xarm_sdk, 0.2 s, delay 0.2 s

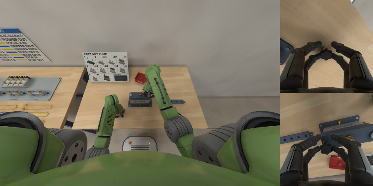R 456 -74 186, 0 0 -100, 18 98 0, 22, tips 19 -19 147, 18 19 146, -18 23 148, -18 -25 148. L 352 180 34, 0 0 -100, -65 76 0, 22, tips 19 19 146, 18 -19 146, -18 -19 147, -18 20 147. Base. Head 0 60. Camera 99 0 828, 50 0 -87, 0 -100 0
right.set_servo_cartesian([455.7, -73.9, 186.2, -179.7, -0.2, 169.5])
right.set_gripper_position(147)
right.move_thumb(18.7, -19.1, 146.5)
right.move_index(18.4, 18.6, 146.4)
right.move_middle(-18.4, 22.5, 147.6)
right.move_ring(-18.4, -24.7, 147.9)
left.set_servo_cartesian([352.0, 180.5, 33.7, 180.0, -0.1, -139.8])
left.set_gripper_position(146)
left.move_thumb(18.6, 18.7, 146.5)
left.move_index(18.4, -18.9, 146.3)
left.move_middle(-18.4, -19.5, 146.8)
left.move_ring(-18.4, 19.7, 147.2)
base.move(0.0, 0.0, 0.0)
head.move(-0.1, 59.9)

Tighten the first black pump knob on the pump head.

right.set_servo_cartesian([455.7, -71.6, 186.5, -179.8, -0.3, 163.9])
right.set_gripper_position(148)
right.move_thumb(18.7, -18.6, 146.6)
right.move_index(18.4, 18.6, 146.5)
right.move_middle(-18.4, 9.1, 142.6)
right.move_ring(-18.4, -5.1, 141.4)
left.set_servo_cartesian([351.3, 180.5, 32.7, 180.0, -0.2, -139.8])
left.set_gripper_position(148)
left.move_thumb(18.6, 18.9, 146.5)
left.move_index(18.4, -19.4, 146.5)
left.move_middle(-18.4, -0.5, 140.1)
left.move_ring(-18.4, -0.3, 139.2)
head.move(0.0, 59.8)
